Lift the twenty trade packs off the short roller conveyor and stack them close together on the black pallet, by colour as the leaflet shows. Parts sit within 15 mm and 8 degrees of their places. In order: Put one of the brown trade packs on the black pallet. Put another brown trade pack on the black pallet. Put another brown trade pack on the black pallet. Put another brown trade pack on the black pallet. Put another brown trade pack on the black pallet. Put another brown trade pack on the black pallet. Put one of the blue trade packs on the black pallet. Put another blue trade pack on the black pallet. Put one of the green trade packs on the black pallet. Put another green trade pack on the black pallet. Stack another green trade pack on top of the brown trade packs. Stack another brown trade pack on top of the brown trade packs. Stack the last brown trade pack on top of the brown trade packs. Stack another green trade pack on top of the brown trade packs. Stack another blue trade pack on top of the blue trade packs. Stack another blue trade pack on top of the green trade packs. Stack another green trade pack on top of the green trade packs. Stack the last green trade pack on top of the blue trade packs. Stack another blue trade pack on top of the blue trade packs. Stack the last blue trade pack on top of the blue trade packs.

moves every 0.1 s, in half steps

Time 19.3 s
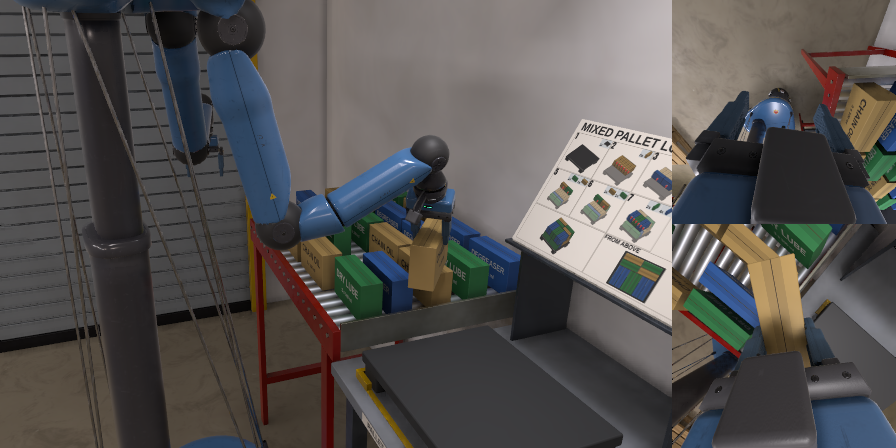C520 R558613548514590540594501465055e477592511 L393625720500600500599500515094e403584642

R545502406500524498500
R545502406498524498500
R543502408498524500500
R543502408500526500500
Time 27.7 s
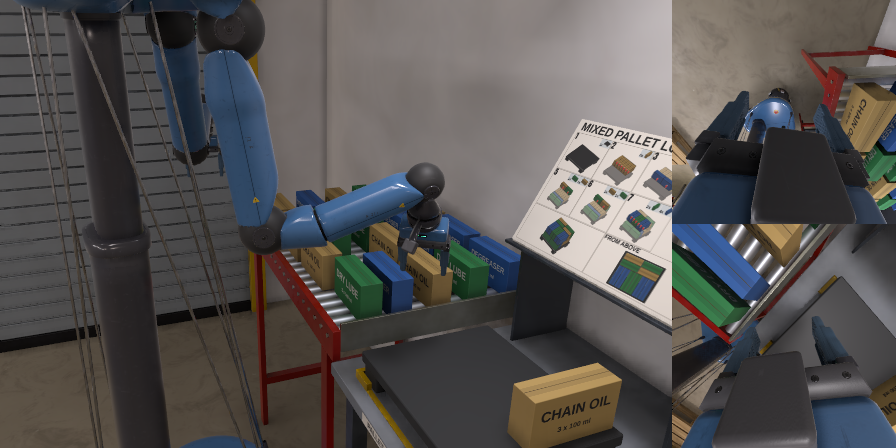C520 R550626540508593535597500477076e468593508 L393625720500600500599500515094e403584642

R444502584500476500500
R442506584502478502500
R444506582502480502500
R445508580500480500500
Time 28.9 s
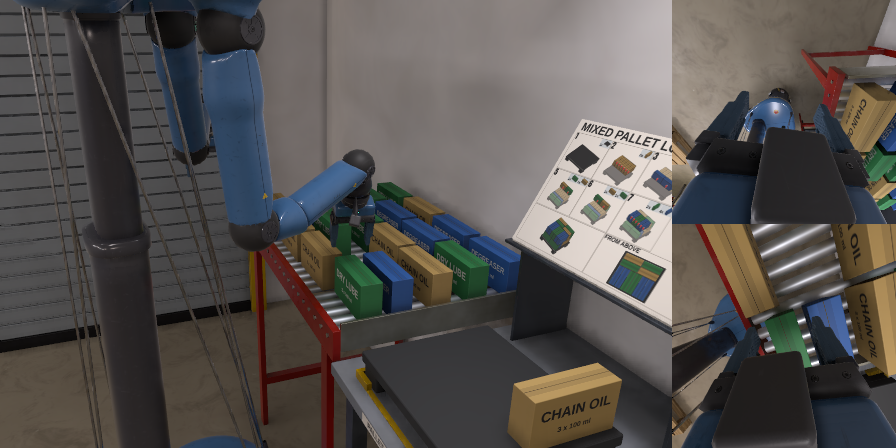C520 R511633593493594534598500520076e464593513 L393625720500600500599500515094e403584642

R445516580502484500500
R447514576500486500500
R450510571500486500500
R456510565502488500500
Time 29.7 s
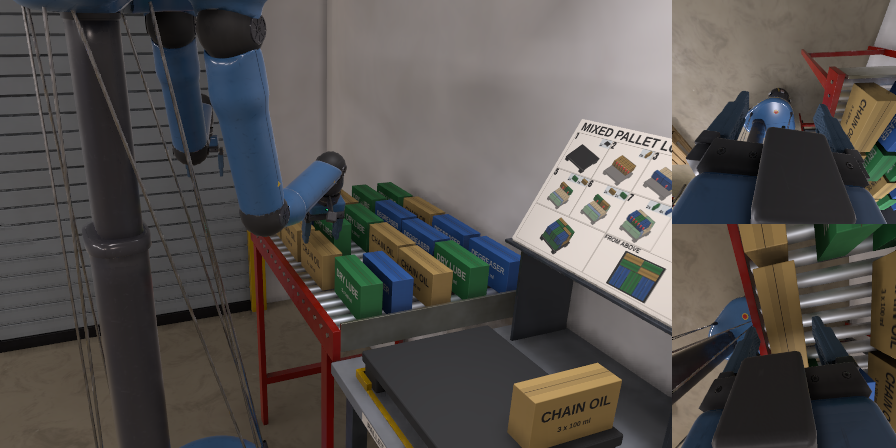C520 R492642618487594531593500537076e467591527 L393625720500600500599500515094e403584642

R500532500502500500500
R500524498
R500516498
R500508500
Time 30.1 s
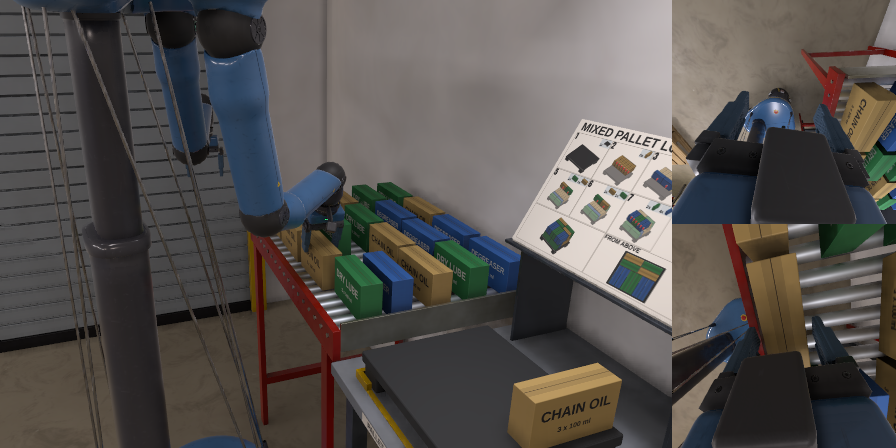C520 R492647618487594532593500537076e467591526 L393625720500600500599500515094e403584642

hold
hold
R500500500500500500460
R500500500500500500460
R500498500500500500460
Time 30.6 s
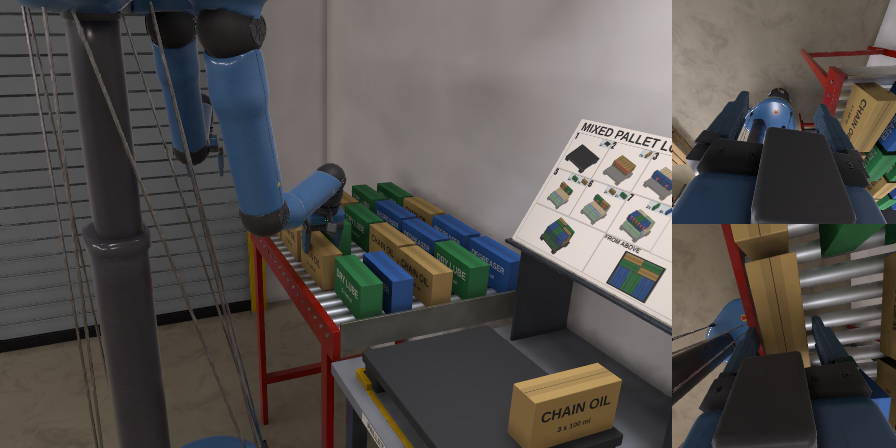C520 R492648618487594532593500537069e467591526 L393625720500600500599500515094e403584642

R500498500500500500460
R500500500500500500460
R500500500500500500490
R500500500500500500490
R500500500500500500490
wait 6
R500502500
hold
hold
R500492498
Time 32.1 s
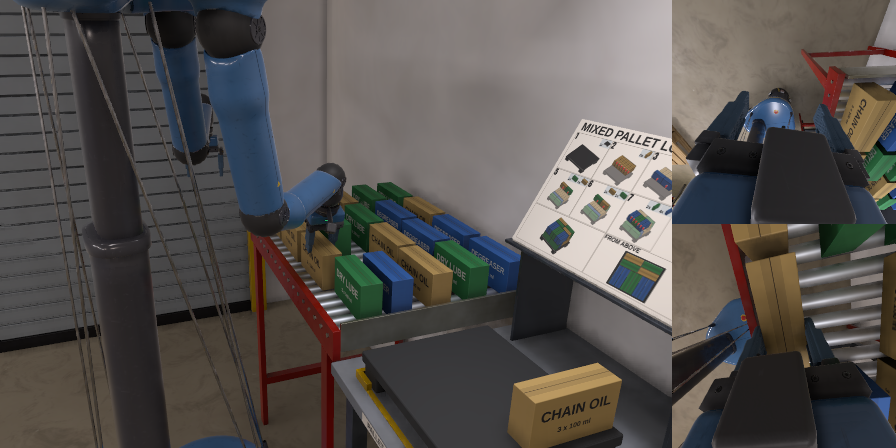C520 R492648618487594532593500537055e467591526 L393625720500600500599500515094e403584642

R500482498
R500466502
R500454502
R500438500
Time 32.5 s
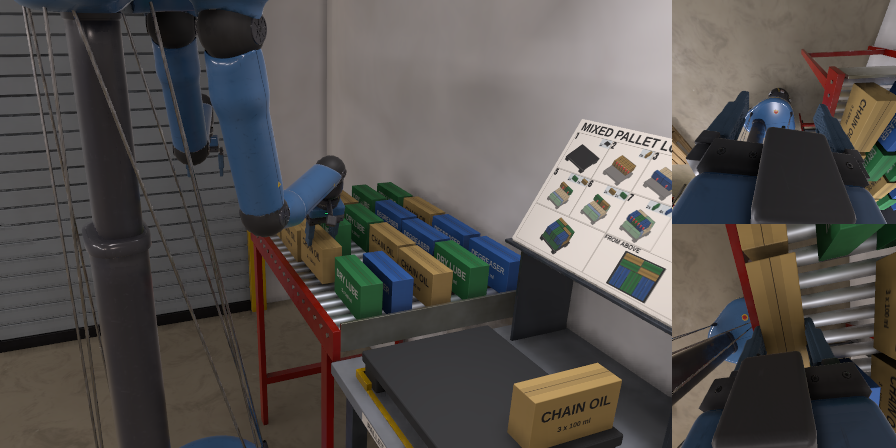C520 R492641618487594532593500537055e467591526 L393625720500600500599500515094e403584642

R500428498
R500418498
R504410496500502500500
R516412480500506500500
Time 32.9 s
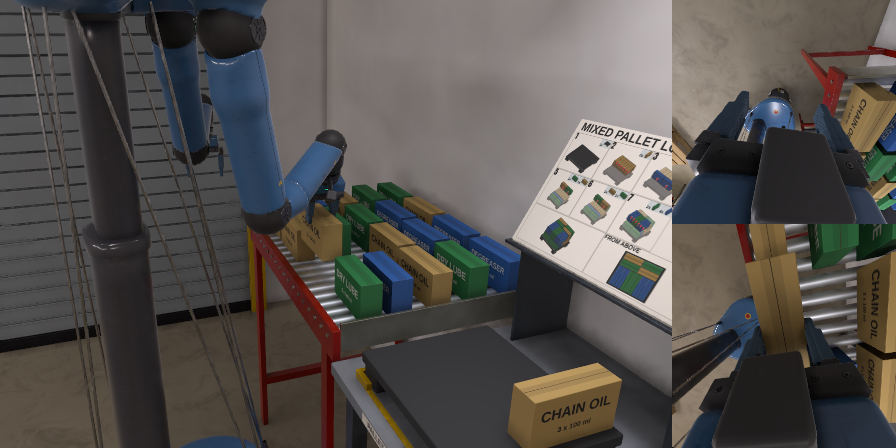C520 R493624618488594532593500536055e468590529 L393625720500600500599500515094e403584642

R531424457502512500500
R545448437502520498500
R555474422500524498500
R560492416500526498500
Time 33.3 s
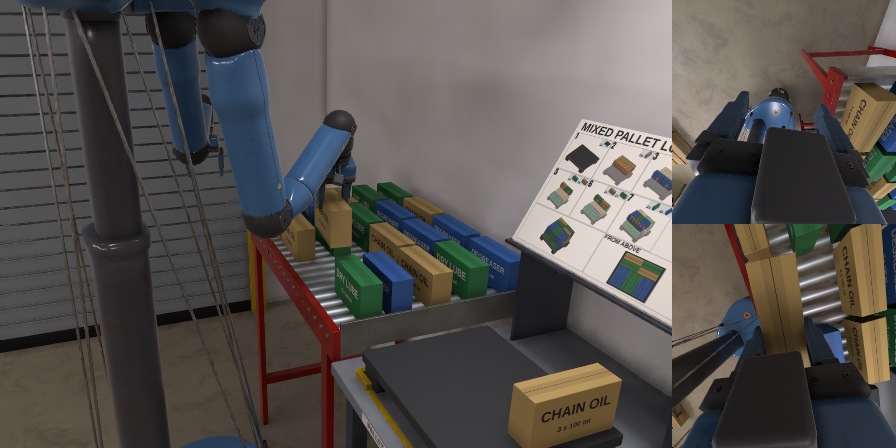C520 R502613605493594534597499524055e469591523 L393625720500600500599500515094e403584642

R562502416500526498500
R564504419500526498500
R564506419500526498500
R562506416500528498500
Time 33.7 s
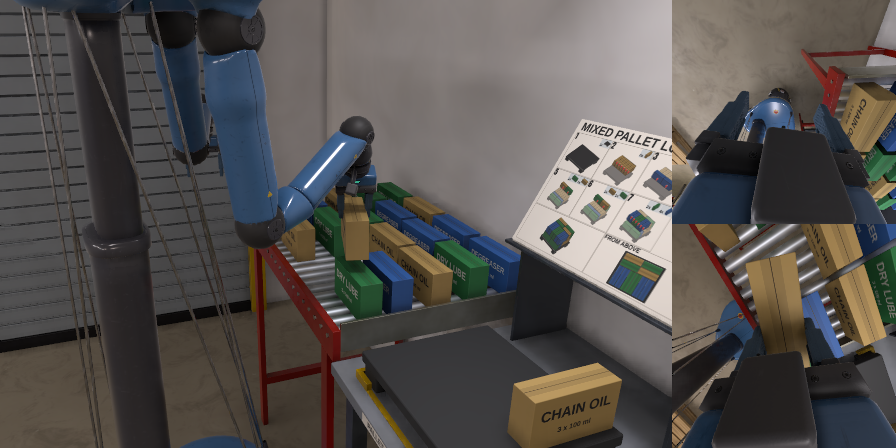C520 R516613587501594535600498504055e466593514 L393625720500600500599500515094e403584642

R562504415498528498500
R562506415498528498500
R562506416498528496500
R562508416498528496500
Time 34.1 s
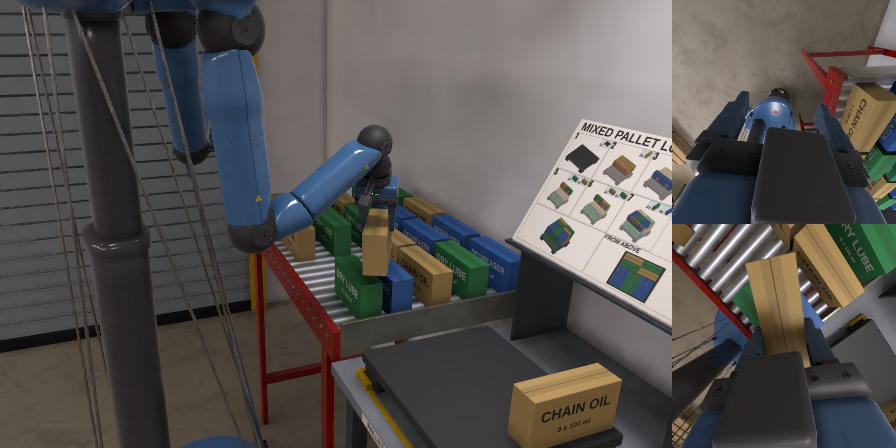C520 R530615569510594534598496483055e463593510 L393625720500600500599500515094e403584642

R564508417498528498500
R564508417498528498500
R564508417498528496500
R562510415498528496500
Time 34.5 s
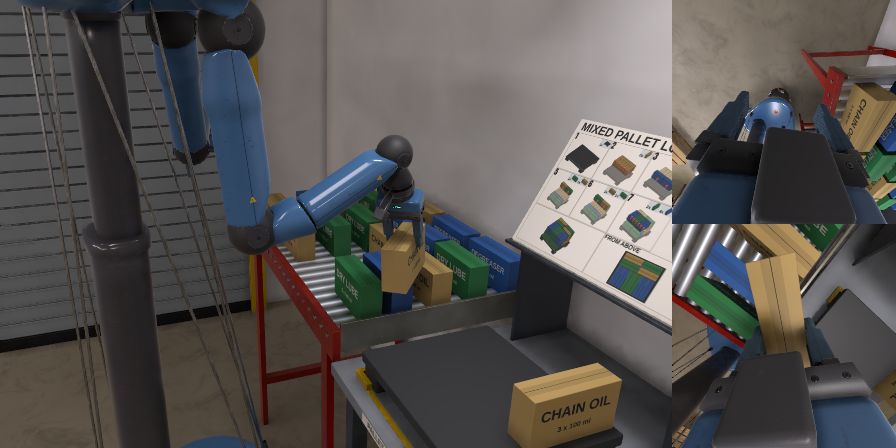C520 R544617551518594530593494463055e464593509 L393625720500600500599500515094e403584642

R560510414498530496500
R560512414498530496500
R562512415496530498500
R562512415496530498500
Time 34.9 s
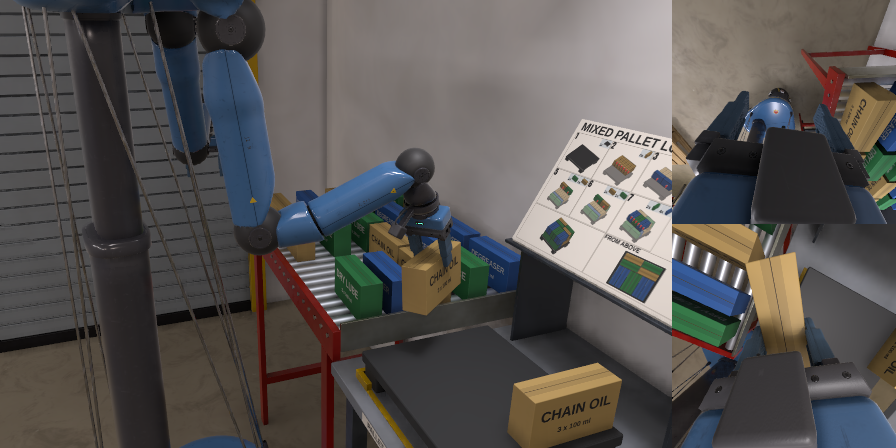C520 R558620533526593524582492443055e468593508 L393625720500600500599500515094e403584642

R564514413496530496500
R562514415496532496500
R560514414496532498500
R560514414496532498500
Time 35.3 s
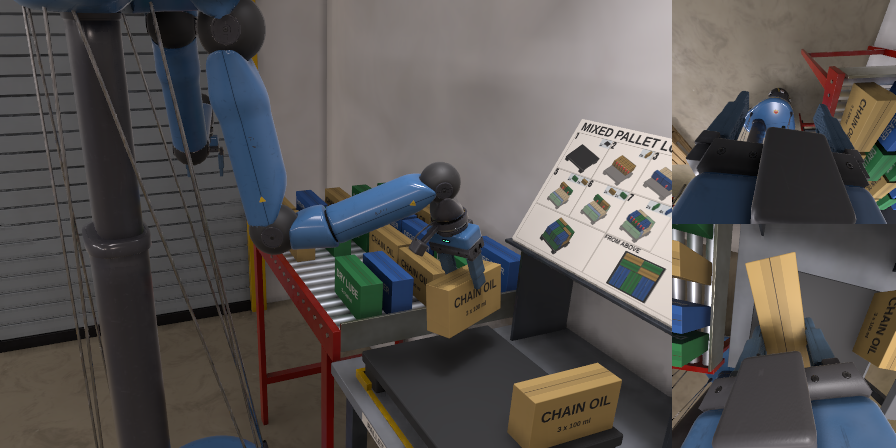C520 R572624514532593516566489426055e476592507 L393625720500600500599500515094e403584642

R560516414496532498500
R558516418496530498500
R553516422496528498500
R549516427496526498500
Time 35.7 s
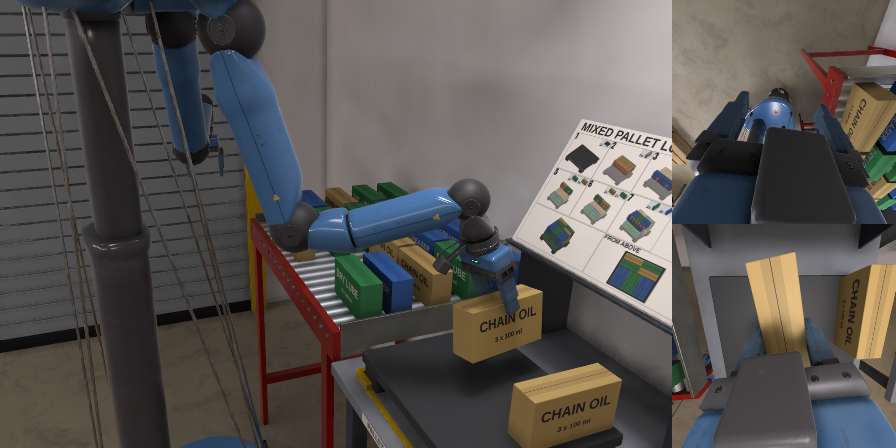C520 R585628497536593506548487413055e485589503 L393625720500600500599500515094e403584642

R542516432496522498500
R535518440498514498500
R529522443498508498500
R522524450498504500500
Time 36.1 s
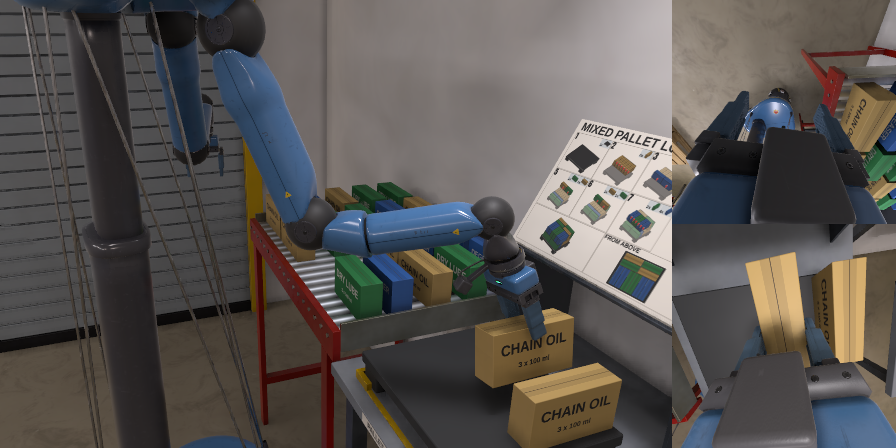C520 R593633483537593500537485408055e493587500 L393625720500600500599500515094e403584642

R515526459498502500500
R512528469
R506528479
R504524486
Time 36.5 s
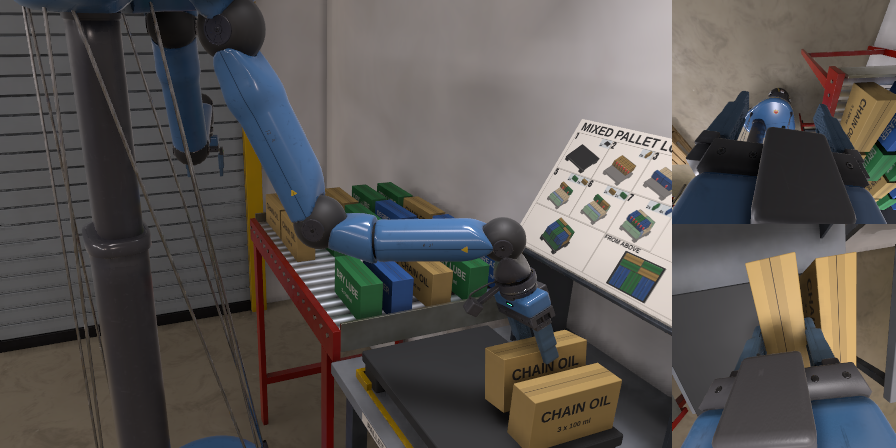C520 R596640476537593499537485408055e496585497 L393625719500600500599500515094e403584642

R501520492
R501514494
R500510496
hold
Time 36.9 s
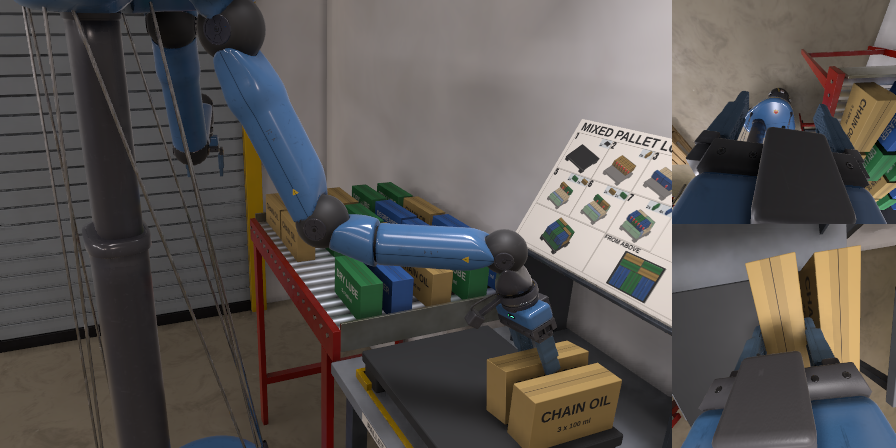C520 R596644474537593499537484408055e497584496 L393625720500600500599500515094e403584642

R498498500
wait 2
R500500500500500500514
R500500500500500500506
hold
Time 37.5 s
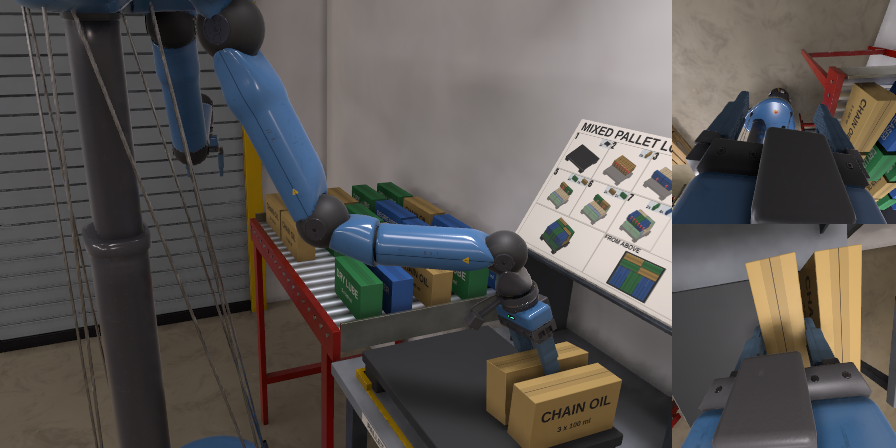C520 R596644474537593499537485408055e498584496 L393625720500600500599500515094e403584642

hold
hold
hold
hold
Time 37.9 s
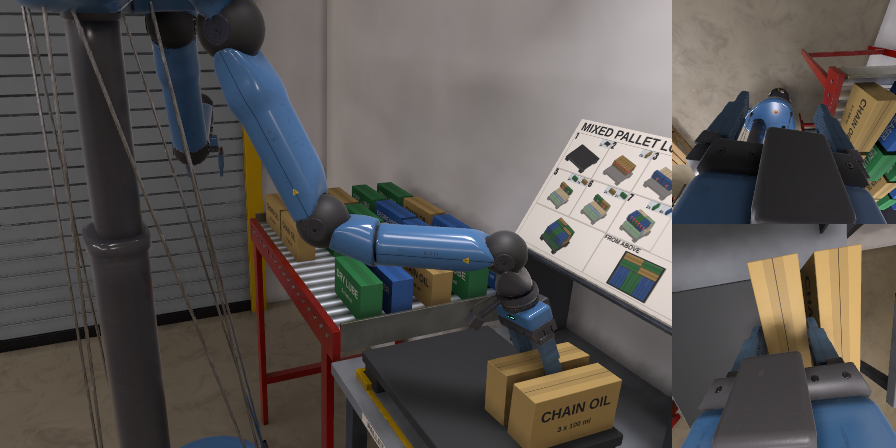C520 R596644474537593499537485408061e498584496 L393625720500600500599500515094e403584642

hold
R498496500
R500492500
R500488500
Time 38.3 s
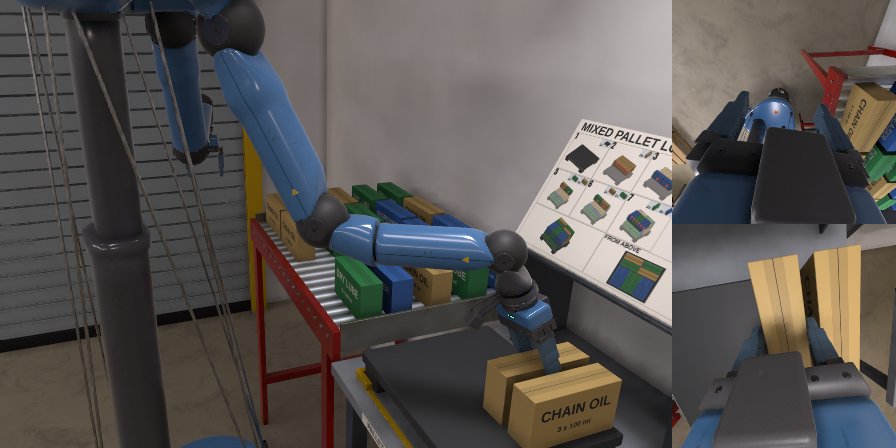C520 R596644474537593499537485408061e497584496 L393625720500600500599500515094e403584642

R500482500
R498480500
R498476500
R500472500
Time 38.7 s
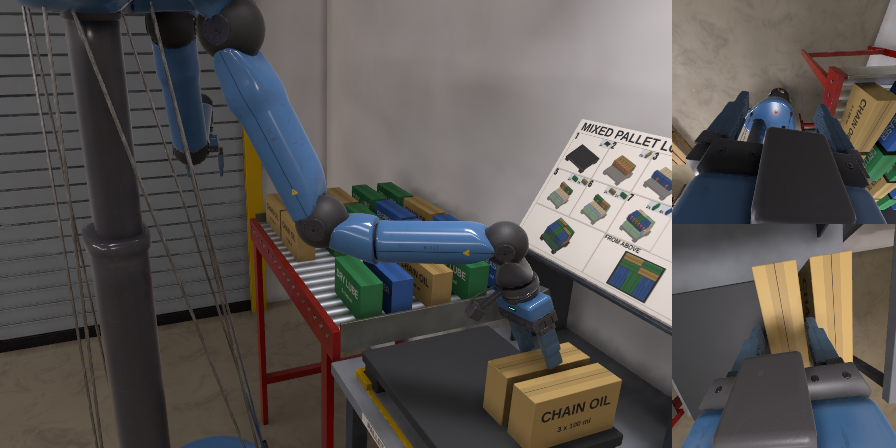C520 R596639474537593499537484408061e497584496 L393625720500600500599500515094e403584642

R500468500
R500470500
R500474500
R500480500
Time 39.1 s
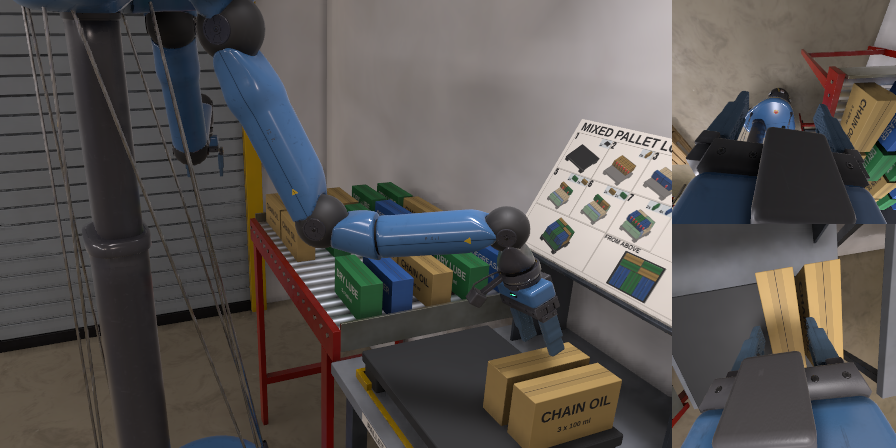C520 R596633474537593499537484408061e497584496 L393625720500600500599500515094e403584642

hold
hold
hold
R497492512500496500515
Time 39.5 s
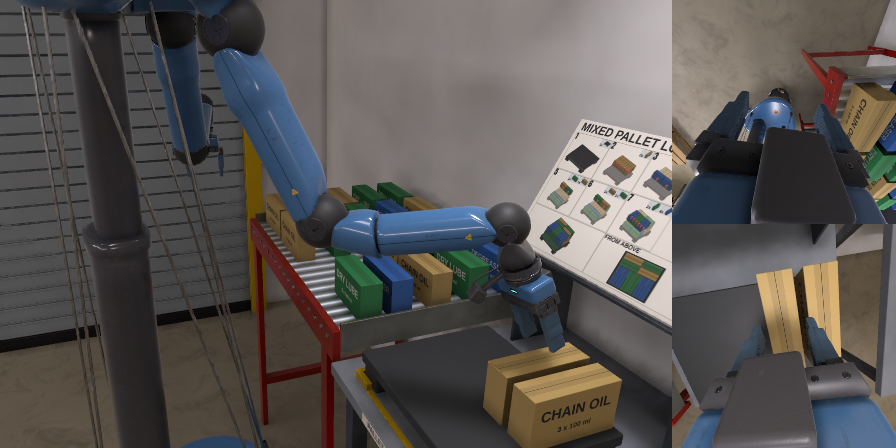C520 R596632474537593499537484408061e497584496 L393625720500600500599500515094e403584642

R491484525502490500500
R485480541502484500500
R480478554502480500500
R474474566502474502500
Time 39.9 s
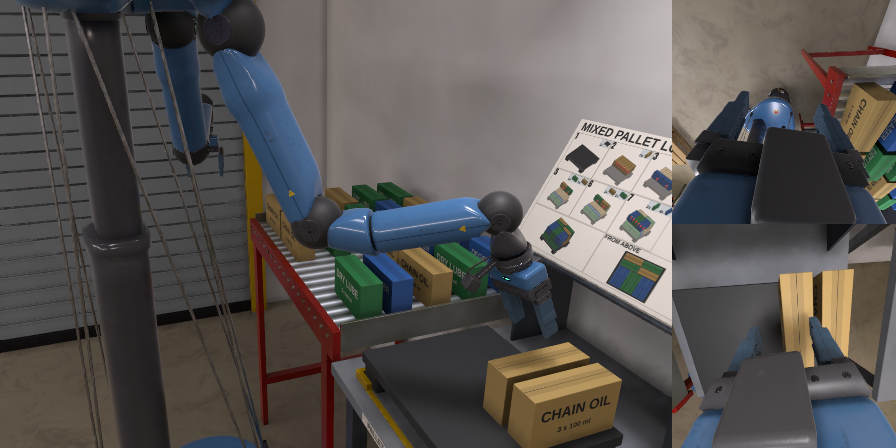C520 R593628483537593504547485413076e494586499 L393625720500600500599500515094e403584642

R471470577502470502500
R472470583502468502500
R472476587504466504500
R472480589504464504500
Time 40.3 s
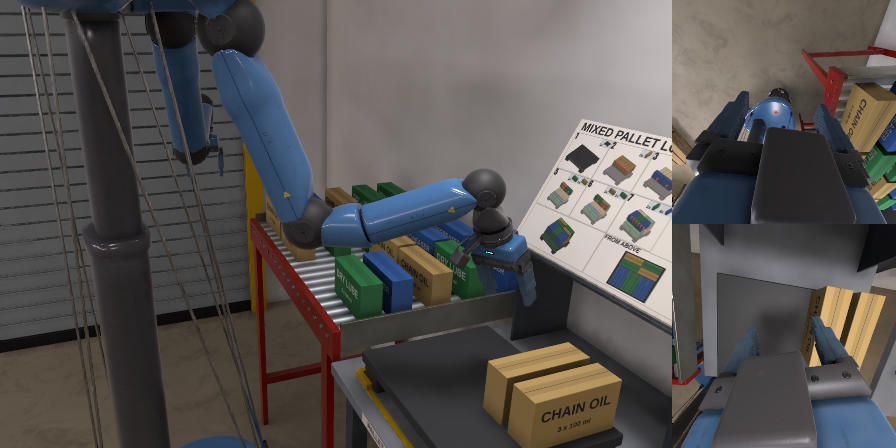C520 R586622501533593514566488426076e491588503 L393625720500600500599500515094e403584642

R472482589502464504500
R472486589502466504500
R472488589502466504500
R472492589502466504500
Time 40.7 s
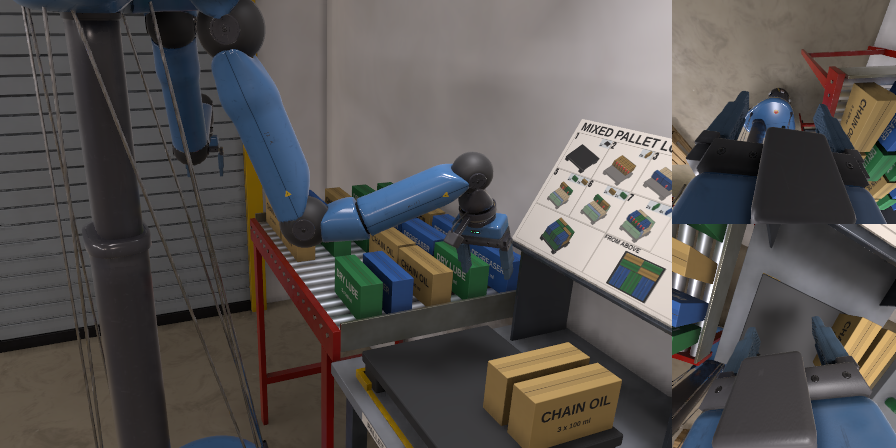C520 R580618521525594522584490447076e489588507 L393625720500600500599500515094e403584642

R474494588502466504500
R474500588502466504500
R474504590500466504500
R476506590500466504500
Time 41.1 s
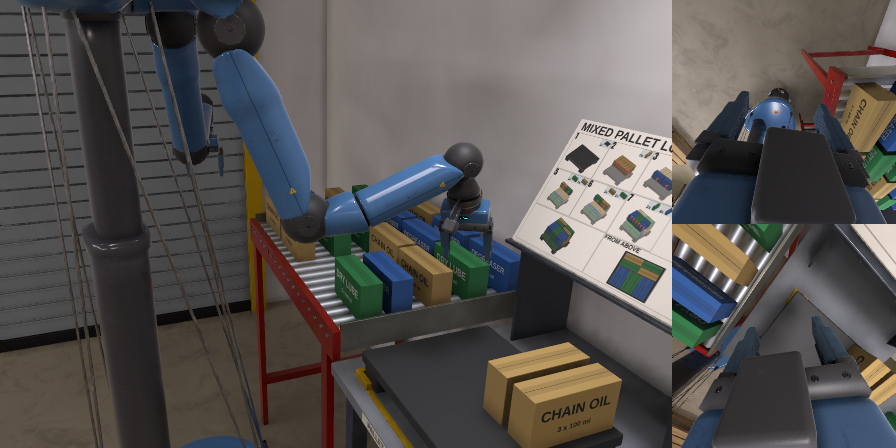C520 R574618541516595528595493470076e489588512 L393625720500600500599500515094e403584642

R478508590500466504500
R478512588500466504500
R478514588498466504500
R478516588498466504500
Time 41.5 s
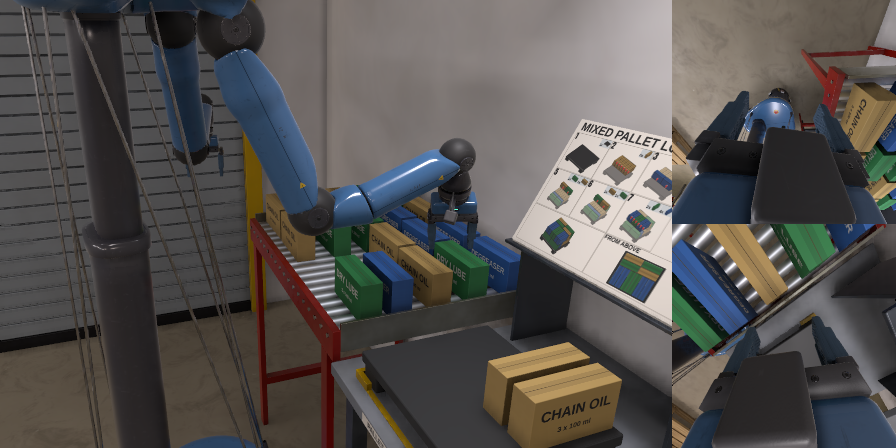C520 R568621561505596529600496496076e492586518 L393625720500600500599500515094e403584642

R478518588498466504500
R478520586498466504500
R478522584498466504500
R479528578498468502500
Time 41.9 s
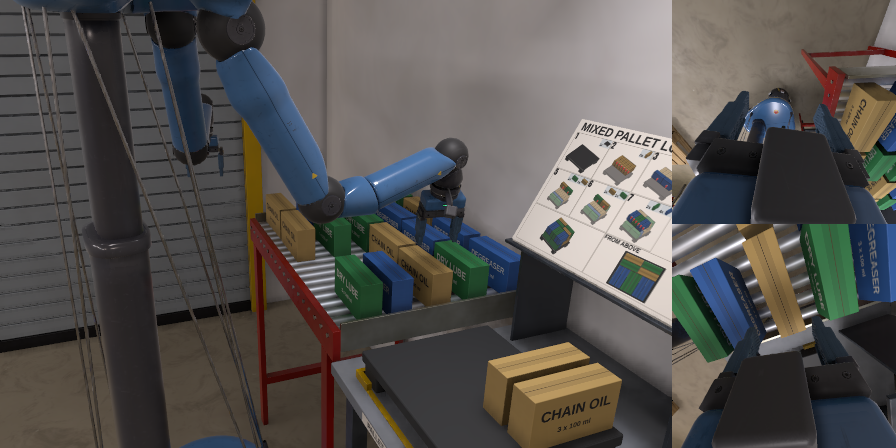C520 R563626580495596526597499523076e497583527 L393625720500600500599500515094e403584642

R480534570498472502500
R487546547500482502500
R495554524500492500500
R497556508
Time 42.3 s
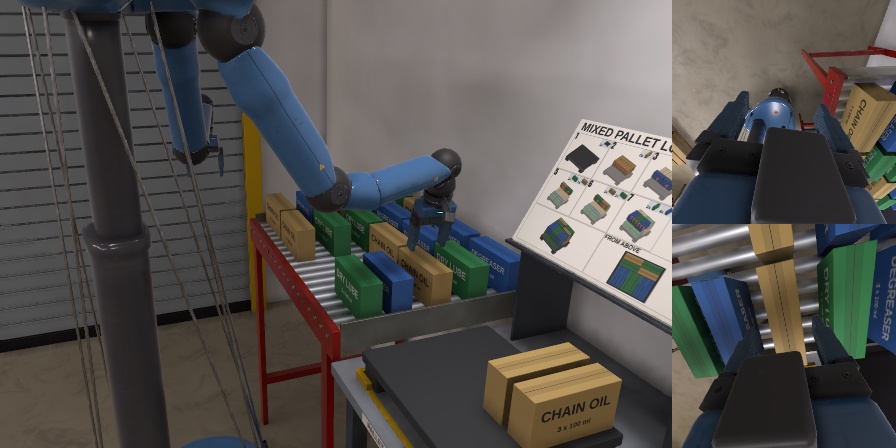C520 R560636591490597524593501537076e499580533 L393625720500600500599500515094e403584642

R500550502 L500498498
R500542498
R502534498
R500524500
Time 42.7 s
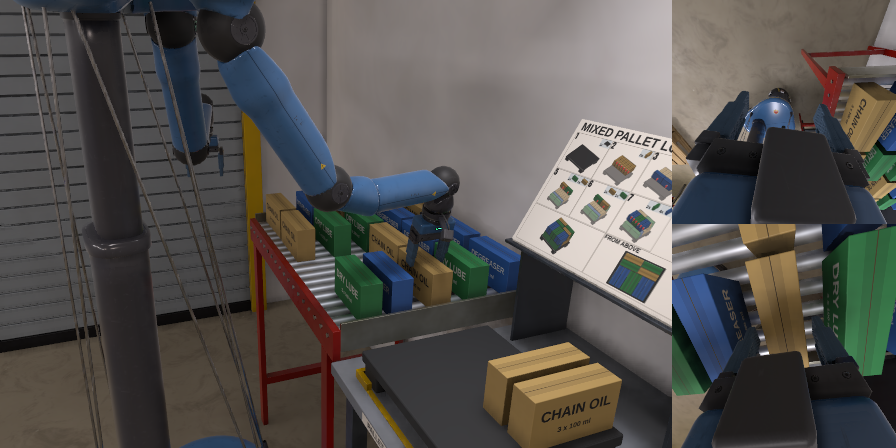C520 R560646591490597524593500537076e500579534 L393625719500600500599500515094e403584642

R500516500
hold
R500502498
R500500498500500500460
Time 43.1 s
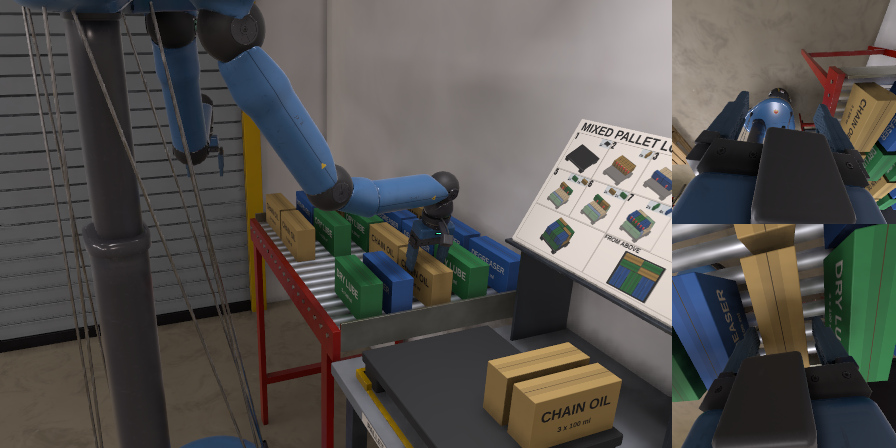C520 R560648591490597524593500537076e500579534 L393625720500600500599500515094e403584642

R500500500500500500460
R500498500500500500460
hold
R500500500500500500460
